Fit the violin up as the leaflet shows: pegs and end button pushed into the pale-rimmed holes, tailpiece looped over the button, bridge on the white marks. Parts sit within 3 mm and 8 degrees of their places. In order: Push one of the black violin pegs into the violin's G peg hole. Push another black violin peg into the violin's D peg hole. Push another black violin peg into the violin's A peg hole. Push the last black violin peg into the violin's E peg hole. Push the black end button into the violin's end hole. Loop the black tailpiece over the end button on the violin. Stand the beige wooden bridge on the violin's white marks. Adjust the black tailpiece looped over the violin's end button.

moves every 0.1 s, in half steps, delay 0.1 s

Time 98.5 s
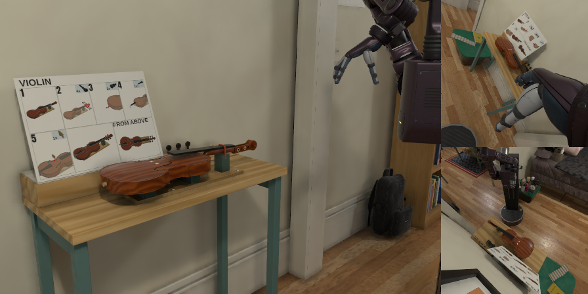C514 R590527533500600500405500531080t513490603i518589604m503589605r489590602l476588586e620464591

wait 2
Ri501500500r500491501l500498501
Rm501500500r500464495l502480506
Ri502500500m502500500r502446473l505455497
Rr502456456l506448473
Rl504466460
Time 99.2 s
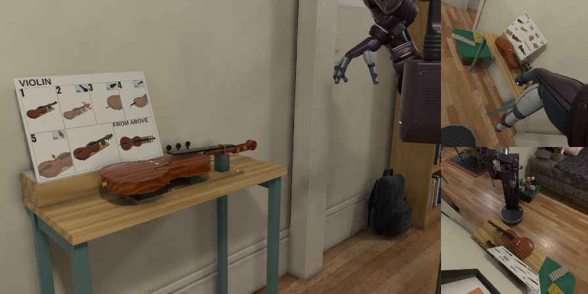C514 R590527533500600500405500531080t513490603i519589604m504589605r489554597l478566591e620464591

hold
Rl500500488
Rr500500498l501500497
R500502497498500499500r500500498l501500498
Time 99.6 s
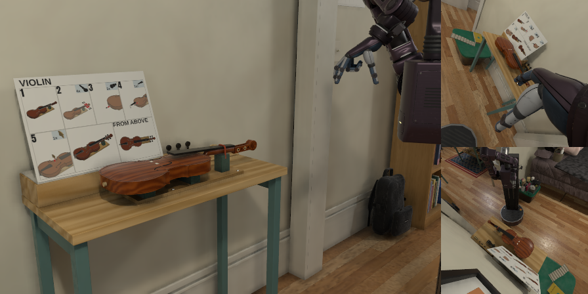C514 R590527533500600500405500531080t513489603i520589604m505589605r491533559l482532553e620464591

R498506493492500494500
R495514486480500487500r500500498l500500499
R491522478464500478500l500500499
R489526472447502468500e452540557
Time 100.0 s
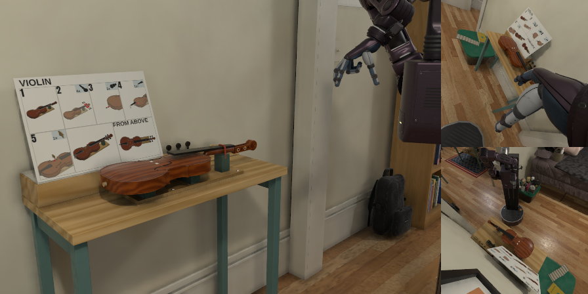C514 R590530530507599488405511530080t513489603i520589604m505589605r491533557l482532551e616467594

R486528465433506460500l500501499e444556571
R486524459420512453500r500501499e439574582
R481518458410516447500e433596590
R470508463403524442500e438614596
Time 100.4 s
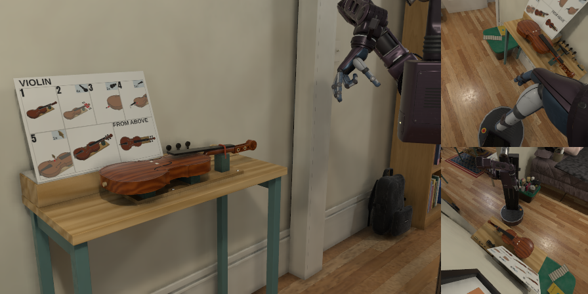C514 R588534523529582450413544523080t513489603i520589604m505589605r491533556l482533550e608475604

R459500474400530437500e448628596
R447496488399536434500e460640590
R436496505402542434500
R428502523410546437500
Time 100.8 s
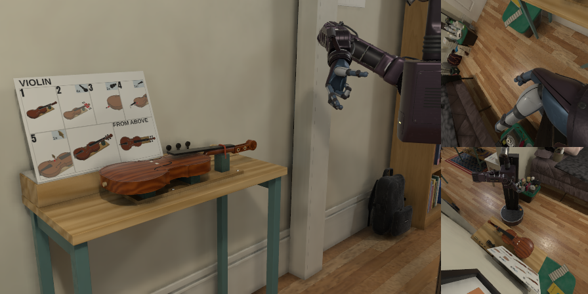C514 R580532517536520409442581496080t513489603i520589604m505589605r491534556l482533550e597498621

R424512538417548440500
R424522551426546445500
R432530554439544452500
R442534554450538460500
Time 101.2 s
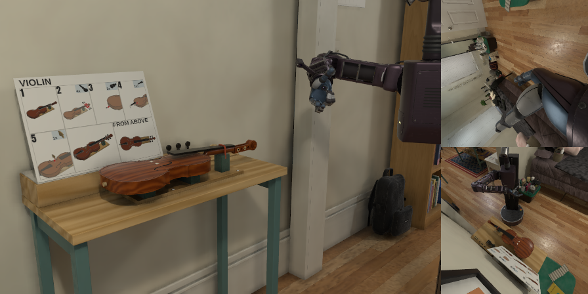C514 R565532525503462407470588463080t513489603i520589604m505589605r491534556l482533550e597523634

R458532546463532470500
R473526532474522478500
R488514516487512488500
R496506505
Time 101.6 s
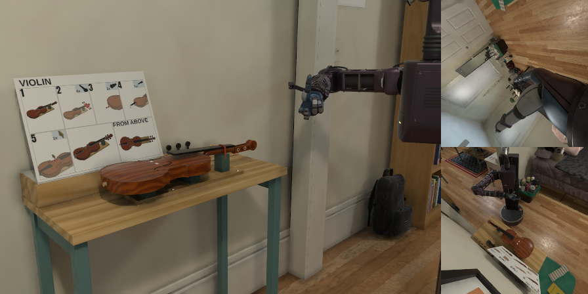C514 R557537534478444420478583448080t513489603i520589604m505589605r491534556l482533550e602537640

hold
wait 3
R501500496
R502500494
hold
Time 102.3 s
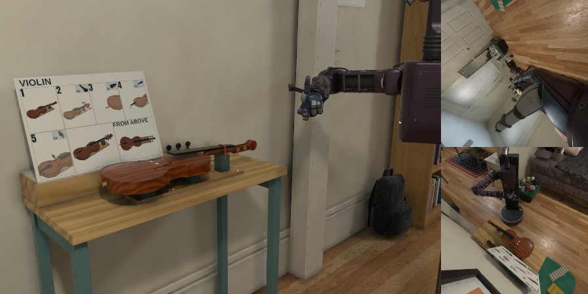C514 R556538534476444421478582448080t513489603i520589604m505589605r491534556l482533550e602538640

hold
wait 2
R498500499498502499500
R495506506492506494500
R490518520482512487500
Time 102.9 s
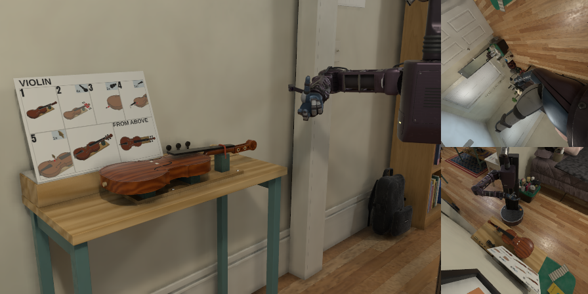C514 R556538534476443421478582447080t513489603i520589604m505589605r491534556l482533550e602537640

R486530535473516480500e528564513
R484542548463520472500e540578517
R488552559456522469500e552586517
R497562568451524466500e567592518
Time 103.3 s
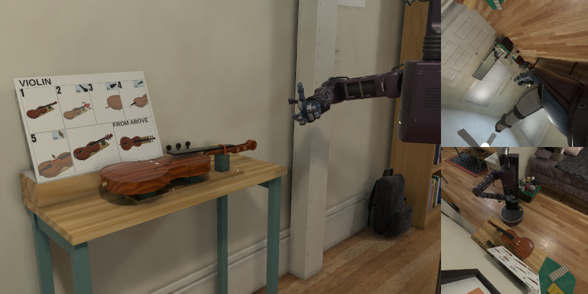C514 R553543542459434437483574435080t513489603i520589604m505589605r491534556l482533550e606547642

R509570572448522466500e579592515
R520574573448520466500e588586513
R532572567450516470500e591574509
R542566557455512474500e588560506
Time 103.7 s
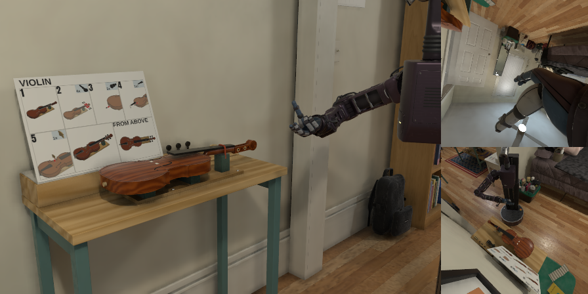C514 R555558559434431470487549414080t513489603i520589604m505589605r491534556l482533550e624567646

R545556546461506478500e580546503
R540544533469504484500e563532502
R530530523478502489500e544518501
R517518510486500495500e526510499
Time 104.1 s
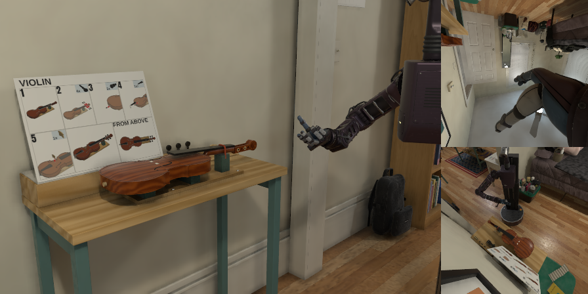C514 R561566566426434486489532406080t513489603i520589604m505589605r491534556l482533550e635573646

R508508503e513504500
Re503502500
hold
hold
hold
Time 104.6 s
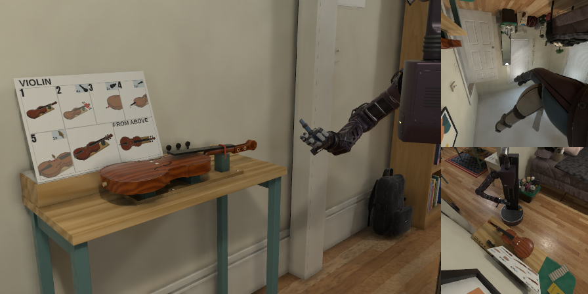C514 R563568568425435489489528405080t513489603i520589604m505589605r491534556l482533550e639575646

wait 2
Re500492500
Re500486497
R500502497e498480496
Re498480496
Re498478496
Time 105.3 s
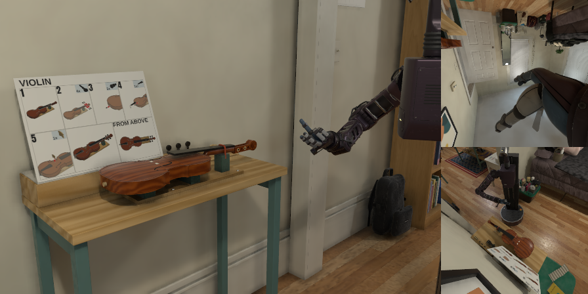C514 R563568568425435489489528405080t513489603i520589604m505589605r491534556l482533550e638572645

Re499476494
Re498472493
Re496470492
Re496468492
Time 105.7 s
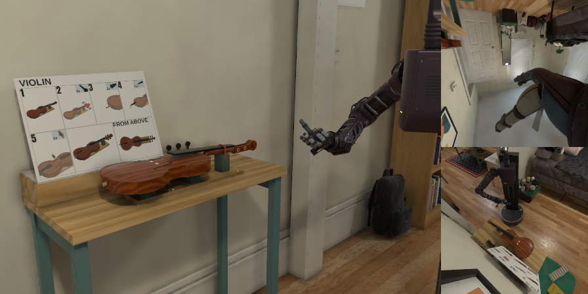C514 R563568568425435489489528405080t513489603i520589604m505589605r491534556l482533550e638568644

Re496466489
Re494466488
Re494466488
Re495468486
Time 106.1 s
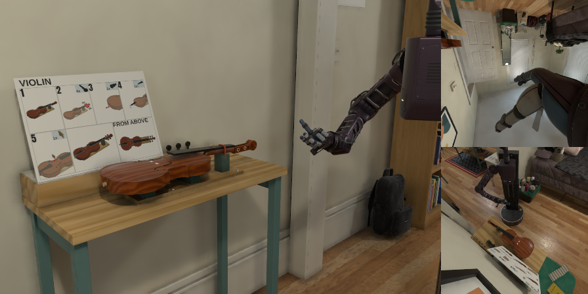C514 R563568568425435489489528405080t513489603i520589604m505589605r491534556l482533550e637561642

Re495468486
Re495468486
Re494470485
Re495470484
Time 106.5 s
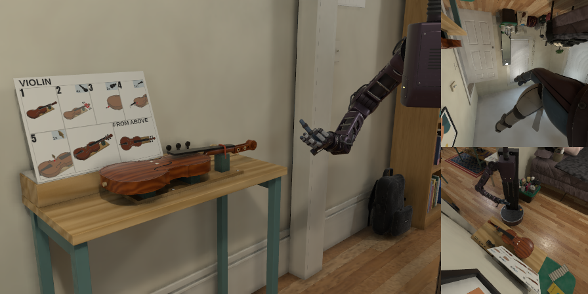C514 R563568568425434489490528405080t513489603i520589604m505589605r491534556l482533550e635555639

Re495468484
Re493468482
Re494470481
Re494470481
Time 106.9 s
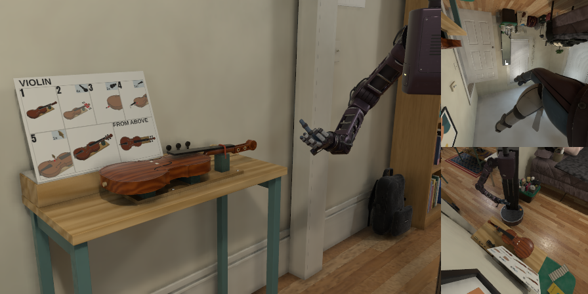C514 R563568568425434489489528405080t513489603i520589604m505589605r491534556l482533550e634550636

Re494470481
R500498497e493472480
Re496474479
Re496478482
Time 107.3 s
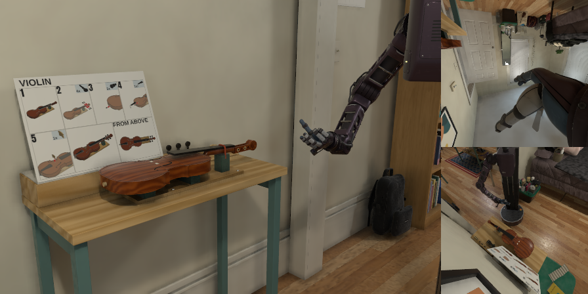C514 R563568568425434489490528405080t513489603i520589604m505589605r491534556l482533550e633545632

Re497484488
Re497488490
hold
Re501492496
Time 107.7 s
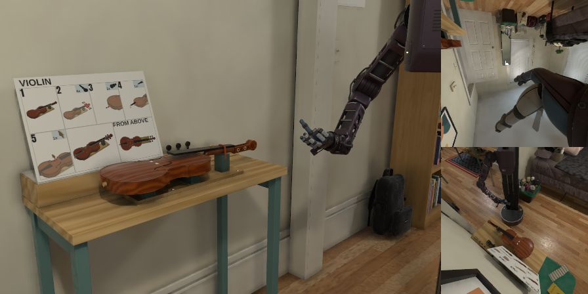C514 R563568567425435489490528405080t513489603i520589604m505589605r491534556l482533550e632542629

hold
hold
hold
R500498500
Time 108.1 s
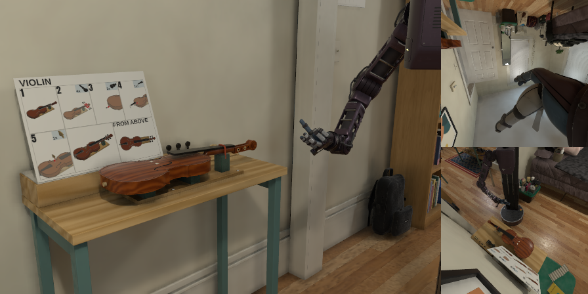C514 R563568567425435489489528405080t513489603i520589604m505589605r491534556l482533550e632541628

R497496500498502499500
R488492503492506497500
R474486505483510492500
R462478511472514487500e507512488
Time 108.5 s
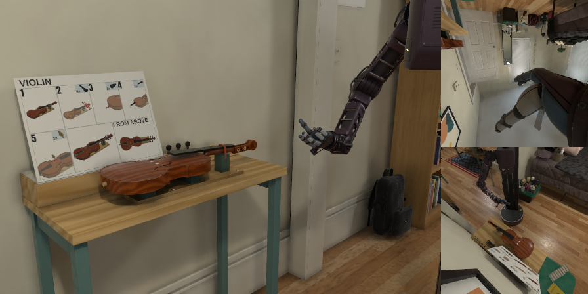C514 R562567568424435492488526404080t513489603i520589604m505589605r491534556l482533550e632541628

R450474520460518483500e512516484
R443470532450524480500e516520479
R438468546438526479500e515522474
R437468560427528477500e520524470
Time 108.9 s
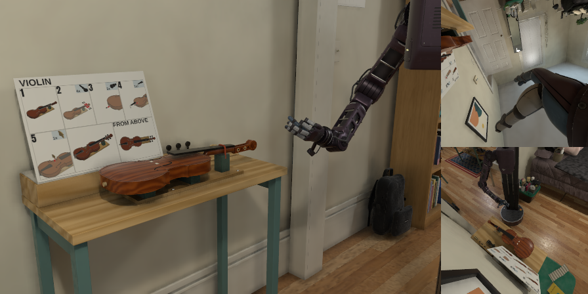C514 R552563574418446518477502403080t513489603i520589604m505589605r491534556l482533550e633544625

R439472577417530477500e524528465
R447482593408532479500e528530463
R459492612398534483500e532530461
R475502624390536490500e534528458
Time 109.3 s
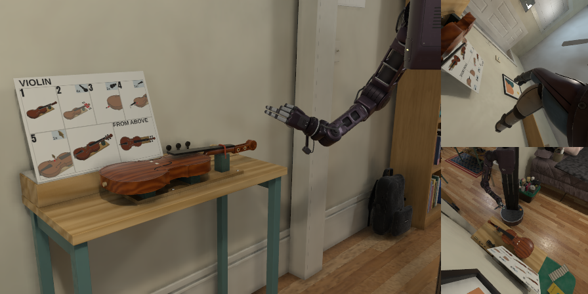C514 R540559594421485560454451426080t513489603i520589604m505589605r491534556l482533550e639550618

R493514635385538496500e538528456
R514526641385538503500e544526455
R536538645385542513500e546524455
R556546645389544521500e549522454
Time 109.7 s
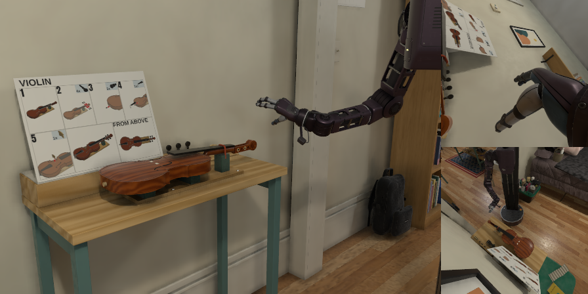C514 R540564617435530570443420482080t513489603i520589604m505589605r491534556l482533550e644554612

R575552639396546529500e549518454
R591552631404548535500e551514458
R606552622413550539500e550510460
R614548611423550539500e547508460
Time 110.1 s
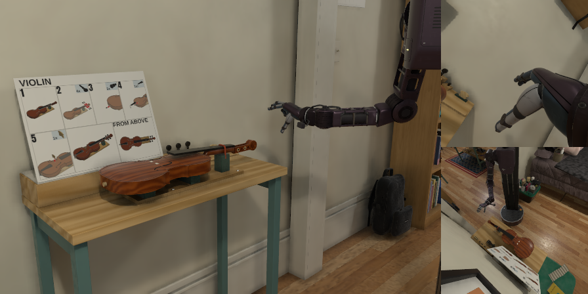C514 R555575643445562555465422552080t513489603i520589604m505589605r491534556l482533550e654557604

R618544599434550541500e546506462
R616536585446548539500e541504466
R609530572455544536500e537502470
R597522558464536531500e531500476
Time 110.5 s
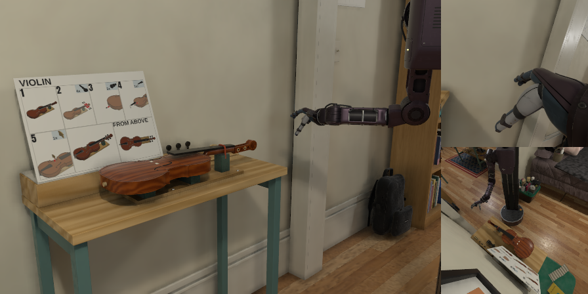C514 R576583661442569544503448585080t513489603i520589604m505589605r491534556l482533550e663558598

R582516544474530525500
R564512531484524518500
R541508518490516513500
hold
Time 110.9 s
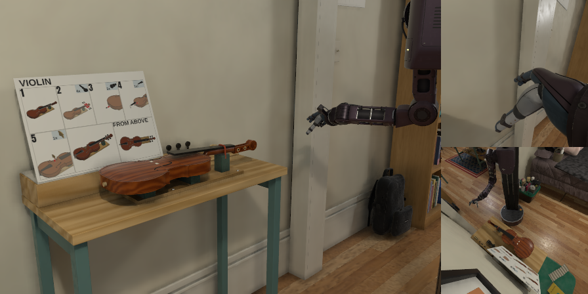C514 R591586669440567544527465590080t513489603i520589604m505589605r491534556l482533550e668558594

R504500501
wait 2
R498498499
hold
B501499501
B503497508
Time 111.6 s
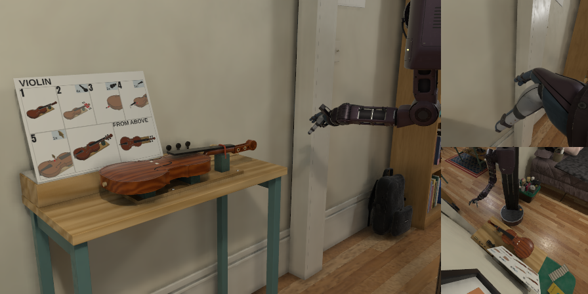C514 R592586670439566544529466590080t513489603i520589604m505589605r491534556l482533550e669558593

B507492520
B513487533
B518482545
B523478556
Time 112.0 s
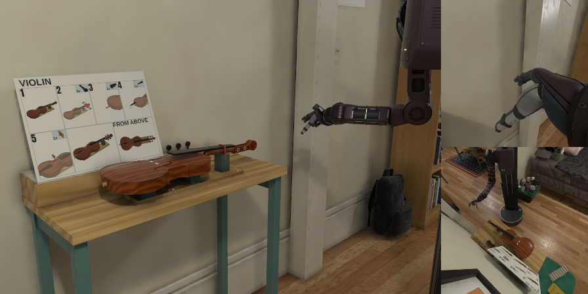C514 R582586669436566540523466591080t513489603i520589604m505589605r491534556l482533550e664558597

B526474565
R498500499 B530472572
B532470578
B533470580
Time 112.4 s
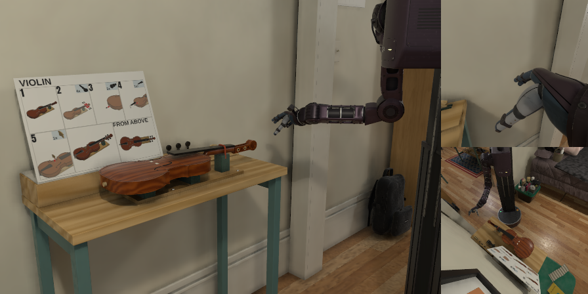C514 R546586665429566525502466594080t513489603i520589604m505589605r491534556l482533550e640558613

B533469581
B533469580
B531471576
B528473570
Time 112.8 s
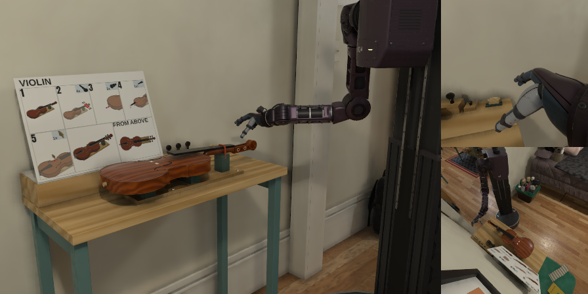C514 R514586654426566511483466593080t513489603i520589604m505589605r491534556l482533550e621558621

B525476563
B521479553
B517483543
B512488530
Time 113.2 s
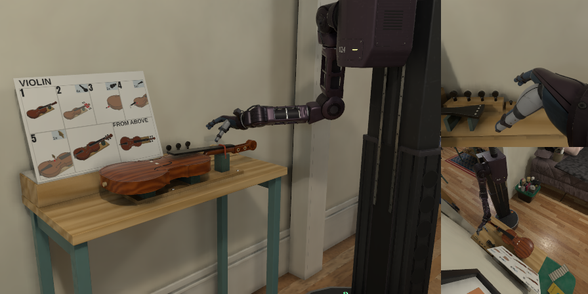C514 R489586639425566498468466588080t513489603i520589604m505589605r491534556l482533550e599558626

B507493517
hold
hold
hold
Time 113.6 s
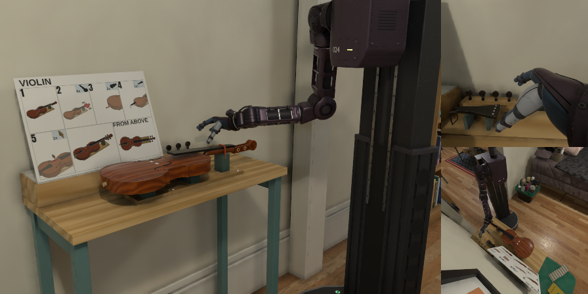C514 R483586635425566494464466587080t513489603i520589604m505589605r491534556l482533550e591558626

hold
hold
hold
hold
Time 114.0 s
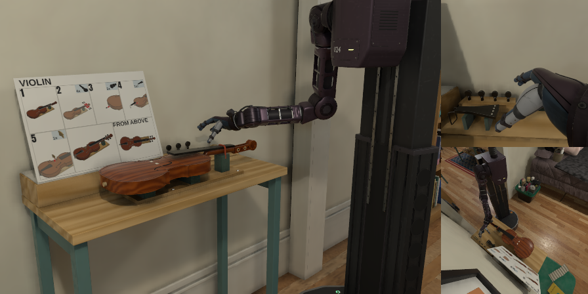C514 R484586635425566494464466587080t513489603i520589604m505589605r491534556l482533550e592558626

hold
R493504510t500510501i500487501m500489500e489496514
R482512521t500512501i500485501m500488500e479496522
R468526539500502500500t500513501i500487500m500488500e463496522
R462534547t500512500i500489500m500488500
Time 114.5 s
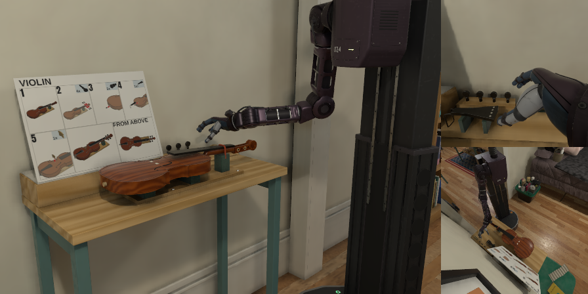C514 R482588638425566494464466587066t513499605i520576605m505579605r491534556l482533550e590558628

R469534542t500512500i500488500m500488500
R480524527t500512500i500488500m500488500
R492514511t500511500i500495500m500488500
Rt500508500i500495500m500495500
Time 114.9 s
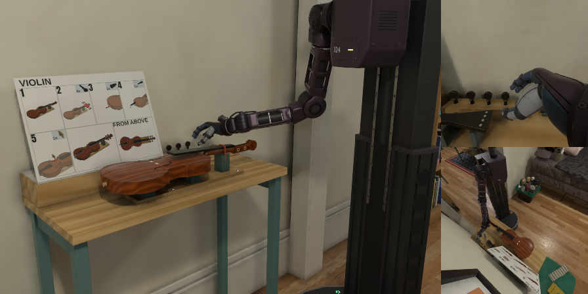C514 R476594645425566495464466587038t513513605i520563605m505565605r491534556l482533550e583557630

Rt500503500m500495500
Ri500499500m500499500
Rt500507498i500496499m500494498r500500499
Rt500501500i500499500m500499500r500500499
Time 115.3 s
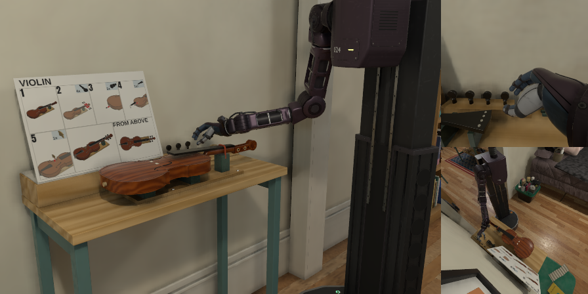C514 R476594645425566495465466587029t513518605i520560605m505560605r491534556l482533550e582557630

Rt501508498i500495499m500496499
Rt500498501i500501501m500502501r500500501
Ri500501500r500500501
R498500499
hold
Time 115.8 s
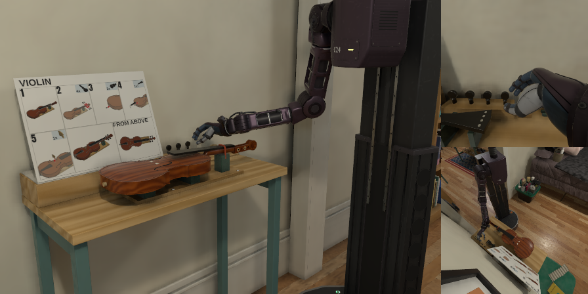C514 R476594645425566495465466587025t513521605i520558605m505558605r492534556l482533550e582557630

R498498499
hold
hold
hold
R489502504
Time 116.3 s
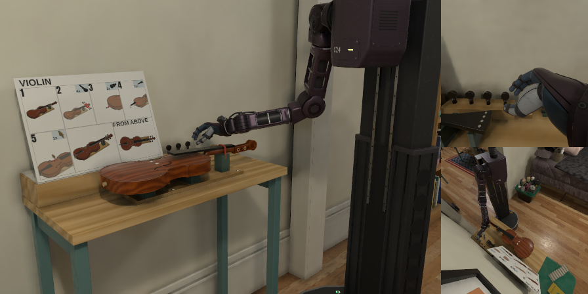C514 R476594645425566495465466587026t513520605i520559605m505559605r492534556l482533550e582557630

R479506512
R466510519
R461516518501500498500
R465518506
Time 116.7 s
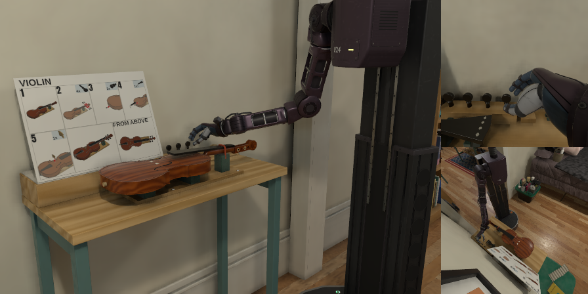C514 R471595648425566495465466587026t513520605i520559605m505559605r492534556l482533550e578557630

R476520495
R486518489
R494512488
R502506487
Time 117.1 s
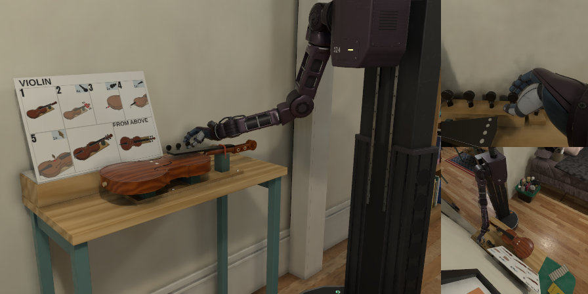C514 R466599648425566495464466587026t513520605i520559605m505559605r492534556l482533550e571556628

R512502484
R516500482
R519498482
R517498480
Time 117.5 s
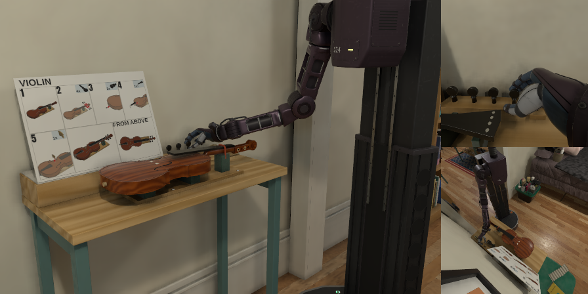C514 R469600645426567495464466587027t513520605i520559605m505560606r492534556l482533550e573557626

R517498480
R516498482
R514496488498498499500m500499499
R510488503492492494500m500498499
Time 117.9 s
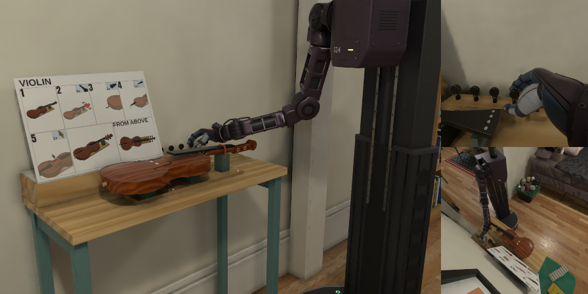C514 R471600642426567495464466587027t513520605i520559605m505560606r492534556l482533550e576558625

R510476517484486488500
R511466528474476481500e515458624
R514464531471470476500m500500501e504434651
R514470525472472477500e495424639
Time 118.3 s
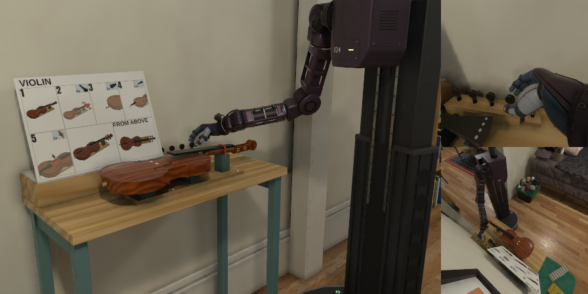C514 R473595645433571480453480586026t513520605i520559605m505558605r492534556l482533550e579555636

R511478518479478482500m500501500
R506486509487488490500
hold
hold
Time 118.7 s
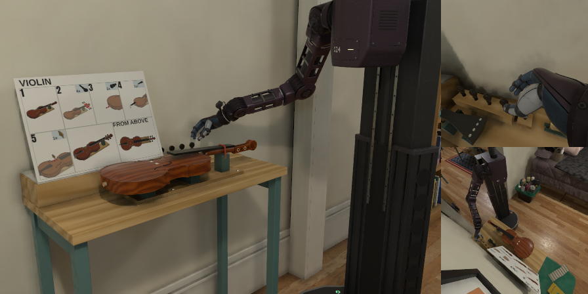C514 R475592648444574463441496581026t513520605i520559605m505559605r492534556l482533550e578543656

hold
hold
R495508496501502498500
R489518492501504498500
R484528485
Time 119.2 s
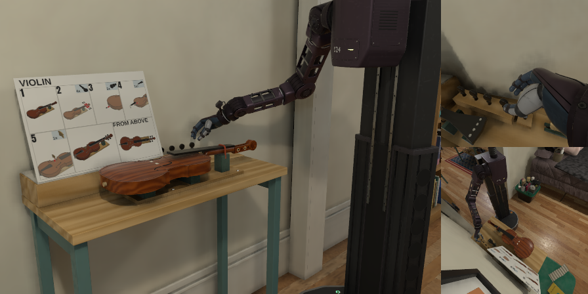C514 R475592648444574463442496581026t513520605i520559605m505559605r492534556l482533550e577544655

R479530484500504500500
R484524488
R489516492
hold
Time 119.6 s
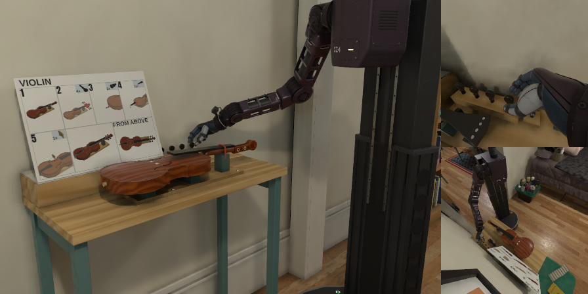C514 R472597646443574465443496582026t513520605i520559605m505559605r492534556l482533550e574547651

R498502496500502500500
hold
hold
hold
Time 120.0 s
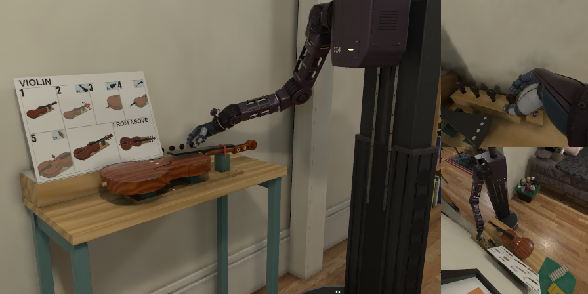C514 R471598645443574465444496583026t513520605i520559605m505559605r492534556l482533550e573547649

Rt500506499i500496500m500496500
hold
Rt500506500i500496500m500496500
Ri500496500m500496500
Rt500503500i500496500m500496500
